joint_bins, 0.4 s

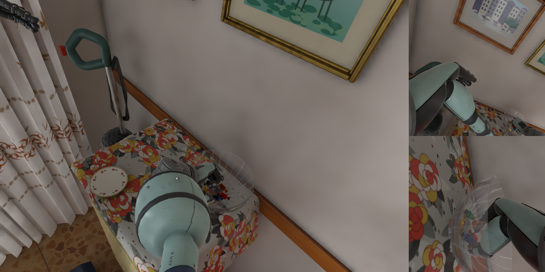R joints 97 28 -117 91 -141 58 -134, 685 -170 930, 29 -51 -81, 87 50 0, 15, tips 15 26 124, 15 67 126, 6 45 71, -10 41 65. L joints 48 40 22 133 74 -109 85, 436 286 1282, 35 -79 -50, -92 -40 -1, 96, tips 15 12 123, 21 -106 124, 4 -106 125, -13 -107 122. Torso joints 415. Camera 363 -388 1527, 54 47 -70, 73 -68 10

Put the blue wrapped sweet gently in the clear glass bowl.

152 132 136 145 152 144 117 38 128 128 128 128 128 128 128 128 129 128 128 128 128 128 128 128 128 128 128 255 128 128 128 128 128 128 128 128 128 128 128 128 128
